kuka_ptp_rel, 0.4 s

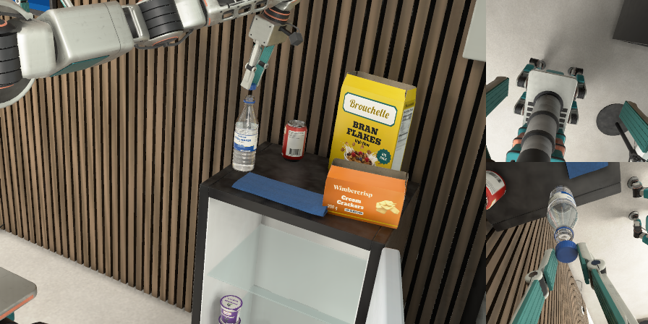R joints 94 12 61 28 66 152 0, 684 -495 1100, 3 28 -96, -99 10 0, 30. L joints 118 6 -87 91 -101 117 -132, 417 -39 1188, 0 0 -100, 0 -100 0, 144. Torso joints 316. Camera -589 -1111 1482, 82 40 -40, 47 -88 9

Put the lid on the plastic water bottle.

R: PTP_REL {A1 -1.67, A2 -1.56, A3 2.61, A4 2.67, A5 0.05, A6 -3.22, A7 0.77}
R: GRIP(0.0)
